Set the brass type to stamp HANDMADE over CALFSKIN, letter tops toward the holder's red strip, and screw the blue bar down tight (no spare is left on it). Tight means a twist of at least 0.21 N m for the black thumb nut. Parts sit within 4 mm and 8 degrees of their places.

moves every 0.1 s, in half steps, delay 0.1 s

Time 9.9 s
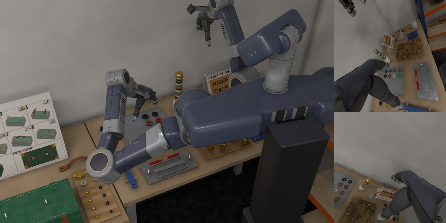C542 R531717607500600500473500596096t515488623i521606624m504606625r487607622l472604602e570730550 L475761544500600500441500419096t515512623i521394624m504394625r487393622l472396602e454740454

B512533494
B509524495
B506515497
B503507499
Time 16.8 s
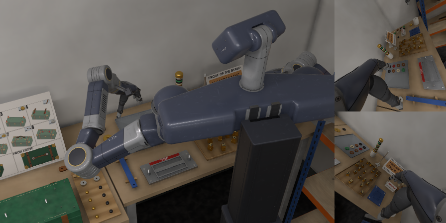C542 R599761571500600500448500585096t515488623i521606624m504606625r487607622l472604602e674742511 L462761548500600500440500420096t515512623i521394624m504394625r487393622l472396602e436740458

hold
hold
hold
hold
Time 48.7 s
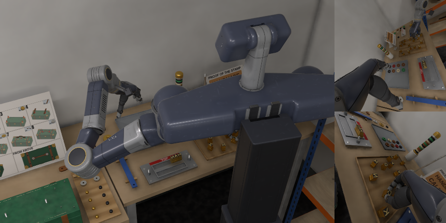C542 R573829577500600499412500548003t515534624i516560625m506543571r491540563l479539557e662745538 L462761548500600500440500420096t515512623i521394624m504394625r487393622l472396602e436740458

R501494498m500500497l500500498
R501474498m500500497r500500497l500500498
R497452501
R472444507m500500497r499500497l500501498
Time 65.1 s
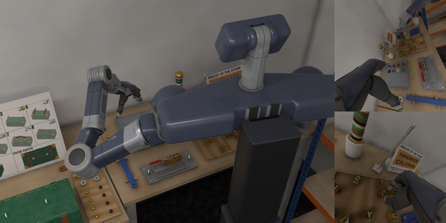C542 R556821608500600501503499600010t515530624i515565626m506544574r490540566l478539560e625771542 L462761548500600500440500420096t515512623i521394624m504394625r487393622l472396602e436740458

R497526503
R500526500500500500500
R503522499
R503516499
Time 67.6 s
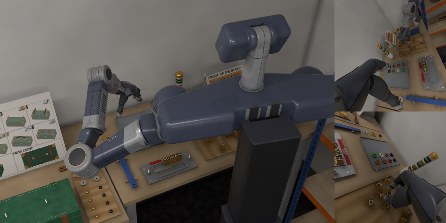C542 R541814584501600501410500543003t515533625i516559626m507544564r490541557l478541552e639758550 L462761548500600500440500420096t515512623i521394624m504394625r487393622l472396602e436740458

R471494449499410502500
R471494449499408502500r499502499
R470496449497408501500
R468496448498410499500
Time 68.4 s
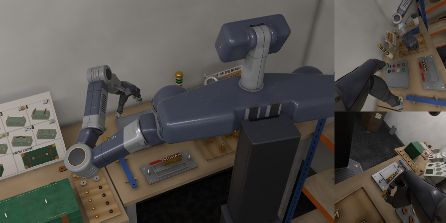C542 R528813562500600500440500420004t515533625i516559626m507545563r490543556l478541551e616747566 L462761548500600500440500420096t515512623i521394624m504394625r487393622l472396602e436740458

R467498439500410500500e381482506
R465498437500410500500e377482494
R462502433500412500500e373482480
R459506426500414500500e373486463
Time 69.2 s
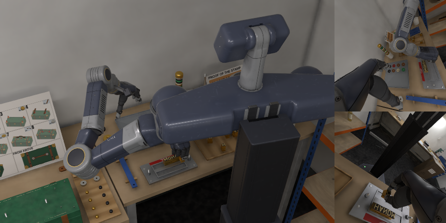C542 R514819538500600500544500410004t515533625i516559626m507545563r490543556l478541551e571743560 L461761547500600500440500420096t515512623i521394624m504394625r487393622l472396602e436740458

R506528500
hold
hold
hold
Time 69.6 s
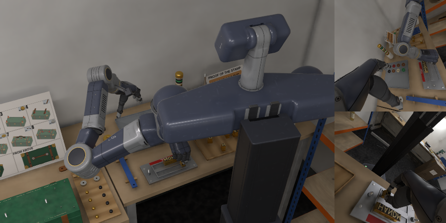C542 R515824538500600500545500411004t515533625i516559626m507545563r490543556l478541551e569746557 L462761548500600500440500420096t515512623i521394624m504394625r487393622l472396602e436740458

R503500499
hold
hold
R504498499
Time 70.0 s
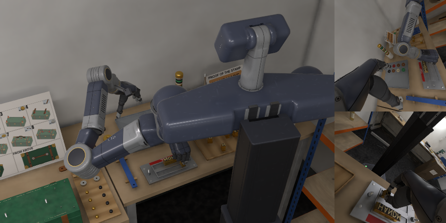C542 R515825538500600500545500411004t515533625i516559626m507545563r490543556l478541551e569746557 L462761547500600500440500420096t515512623i521394624m504394625r487393622l472396602e436740458

R506498502496502501500
R508502503
R506506500498502499500
R504508499
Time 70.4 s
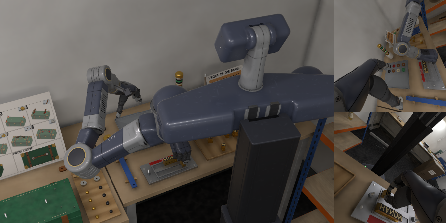C542 R515825539500600498544498410004t515533625i516559626m507545563r490543556l478541551e570746557 L462761547500600500440500420096t515512623i521394624m504394625r487393622l472396602e436740458

R504508499
R504506499
hold
hold
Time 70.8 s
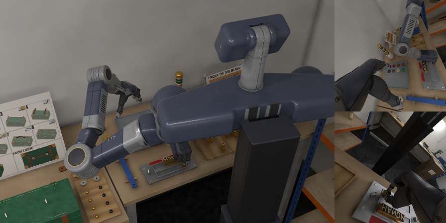C542 R516827539501600498543498410004t515534625i516559626m507545563r490543556l478541551e570747556 L462761547500600500440500420096t515512623i521394624m504394625r487393622l472396602e436740458

Rt501508498i501492498
Rt501500500i500499500
Rt500498500i500501500
Rt500497500i500503500
Rt500497500i500504500
Rt500496500i499505500m500500502r500499502l500499501
Rt500498500m500497504r501497503l501498505
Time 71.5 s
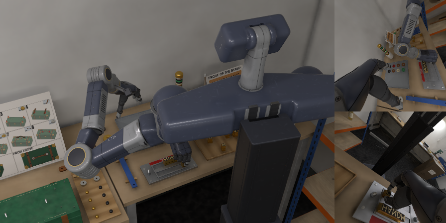C542 R516827539501600498543498410009t515530625i516563626m507545563r490543556l478541551e570747556 L462761548500600500440500420096t515512623i521394624m504394625r487393622l472396602e436740458

Ri499501499m500500505r500498506
Ri500500499m500498505r500499504l501498504
Rm500500507l500500504
Rr500501504l500500504
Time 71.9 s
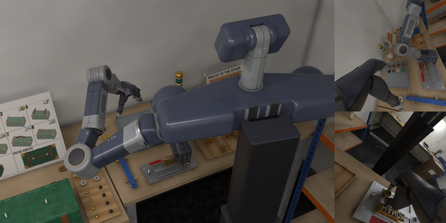C542 R516827539501600498543498410011t515528625i515565625m507543568r490540561l479539556e570747556 L462761547500600500440500420096t515512623i521394624m504394625r487393622l472396602e436740458

Ri500499500m500501504
R503486499502500501500
R503464499504500501500m499500502r500500502e510480519
R510452512504518501500r500499501e537478533
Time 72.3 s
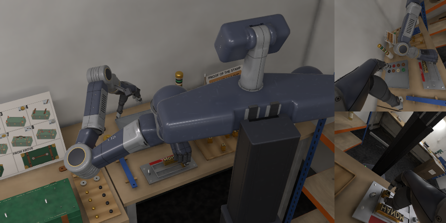C542 R516825539500600499543499410011t515528625i515565625m507544573r490541565l479539560e570747557 L462761547500600500440500420096t515512623i521394624m504394625r487393622l472396602e436740458

R525458537502548501500e576490542
R535470555499572502500e607502541
R538484558499584502500e617512529
R535492555500590500500e616516514
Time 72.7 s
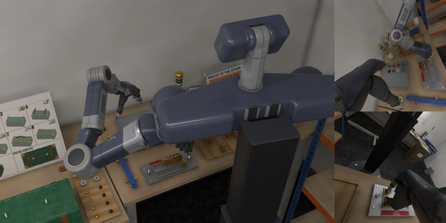C542 R521817548499600500505500400011t515528625i515565625m506543574r490540566l479539560e585744565 L462761548500600500440500420096t515512623i521394624m504394625r487393622l472396602e436740458

R533494550500590500500e612518502
R530494547500590500500e607518492
R528496546500590500500e602516483
R528498546500590500500e595512477
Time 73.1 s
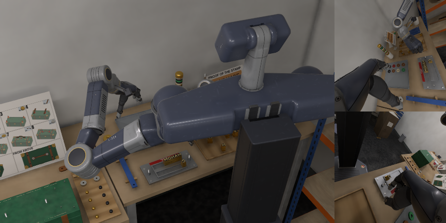C542 R527816559500600501441501419011t515528625i515565625m506543574r490540566l479539560e610748567 L462761547500600500440500420096t515512623i521394624m504394625r487393622l472396602e436740458

R530498547500590500500e586508474
R530498547499588502500e578502473
R530498547499588502500
R533500550500590500500
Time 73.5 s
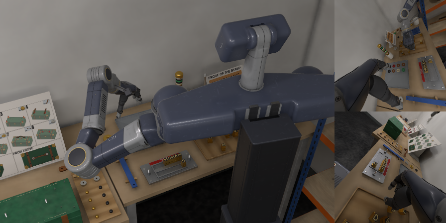C542 R533816570500600501403500474011t515528625i515565625m506543574r490540566l479539560e629749561 L462761548500600500440500420096t515512623i521394624m504394625r487393622l472396602e436740458

R534502553500590500500
R533504555499584502500
R532510554500572500500
R526520541501552498500
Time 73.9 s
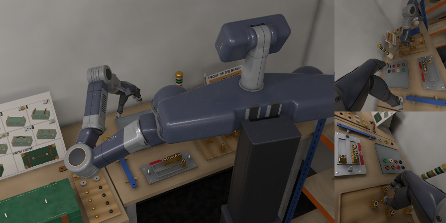C542 R540817582499600500407499537011t515528625i515565625m506543574r490540566l479539560e639753554 L462761547500600500440500420096t515512623i521394624m504394625r487393622l472396602e436740458

R514530520501526498500
R505526504500508500500
hold
hold
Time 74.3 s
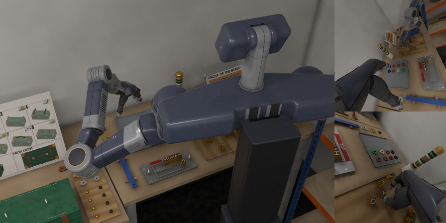C542 R542822586499600500415499553011t515528625i515565625m506543574r490540566l479539560e639760548 L462761548500600500440500420096t515512623i521394624m504394625r487393622l472396602e436740458

hold
R499508496501502498500
R496518494
R495524496
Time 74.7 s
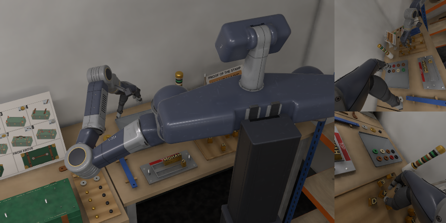C542 R542823586500600500415500553011t515528625i515565625m506543574r490540566l479539560e638760548 L462761547500600500440500420096t515512623i521394624m504394625r487393622l472396602e436740458

R499526497
R501522498
R503514499e497500503
R503506499
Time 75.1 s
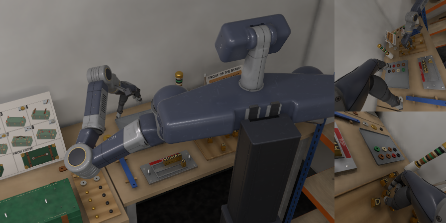C542 R541828586500600500415500553011t515528625i515565625m506543574r490540566l479539560e637762547 L462761548500600500440500420096t515512623i521394624m504394625r487393622l472396602e436740458

R503502499
R501500498
hold
Rt500505500i500496500
Rt500506500
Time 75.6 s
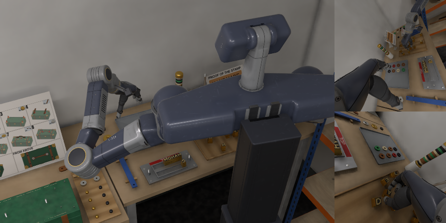C542 R541829586500600500415500553011t515528625i515565625m506543574r490540566l479539560e637762547 L462761548500600500440500420096t515512623i521394624m504394625r487393622l472396602e436740458

Rt500506500i500495500
Rt500506500i500495500
Rt500503499i500497499
Rt501509497i501492497m500500498r500500499l500500498
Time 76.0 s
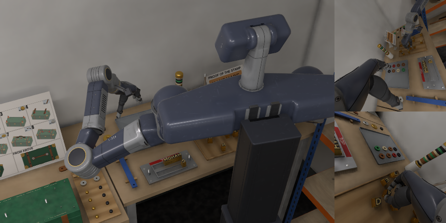C542 R541829586500600500415500553004t515533625i515561626m506543574r490540566l479539560e636762547 L462761548500600500440500420096t515512623i521394624m504394625r487393622l472396602e436740458

Rt501514495i502487495m500500497r500500497l501500497
Rt502515495i503486495
Rm500500497r500500497l501501497
Ri502486495m500500497r500500497
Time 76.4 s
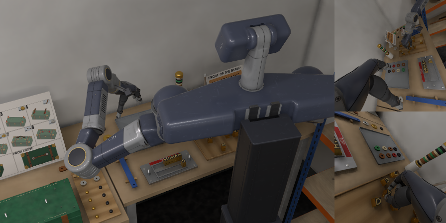C542 R541829586500600500415500553002t515534624i516560625m506543572r490540563l479539557e636762547 L462761548500600500440500420096t515512623i521394624m504394625r487393622l472396602e436740458

R501494498m500500497l500500498
R503474499m500500497r500500497l500500498
R499452496500498500500
R490440480500480500500m500500497r500501497l500501498
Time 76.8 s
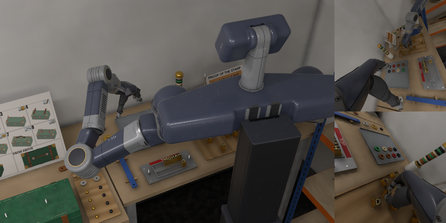C542 R541827586500600500415500553002t515534624i516560625m506544569r490540560l479540554e637762547 L462761548500600500440500420096t515512623i521394624m504394625r487393622l472396602e436740458

R478440462500458500500
R468458448500436500500m500500497r500501498l500501498
R463478438500418500500
R464490440498410499500m500500497r499501499l500501499
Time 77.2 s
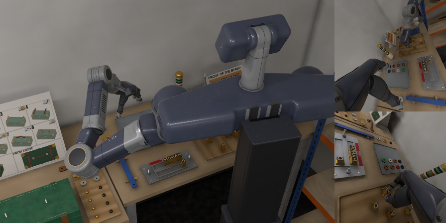C542 R537815578500600501404500527002t515535624i516560625m506544566r490541558l479541552e637752556 L462761547500600500440500420096t515512623i521394624m504394625r487393622l472396602e436740458

R465494445497410501500
R466494447499410502500
R468494446499408502500m500501499r500501499
R468496446499408502500e409496522
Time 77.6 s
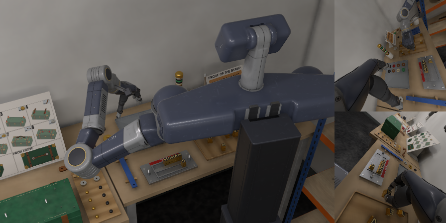C542 R529814566500600501408501461002t515535624i516560625m506544563r490542557l478542551e626747564 L462761548500600500440500420096t515512623i521394624m504394625r487393622l472396602e436740458

R470496449498410499500e397488520
R469496451500410500500e389486513
R468498448500410500500e382484504
R467498444500410500500e375482493
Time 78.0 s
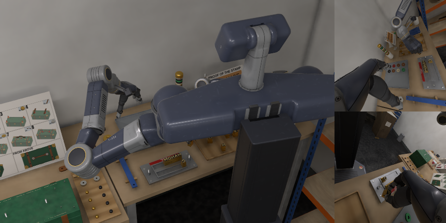C542 R522813555500600500454500411003t515535624i516560625m506545562r490543556l478542551e604745568 L462761548500600500440500420096t515512623i521394624m504394625r487393622l472396602e436740458

R466498441500410500500e374484478
R462502435500412500500e371484462
R460510435500420500500e376484449
R476530455500446500500
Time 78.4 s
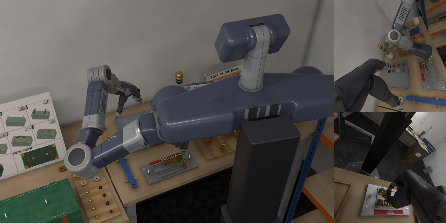C542 R514813543500600500519500402003t515535624i516560625m506545562r490543556l478542551e577742564 L462761548500600500440500420096t515512623i521394624m504394625r487393622l472396602e436740458

R493548478502474501500
R506548496
R508536501499498502500
R506518500
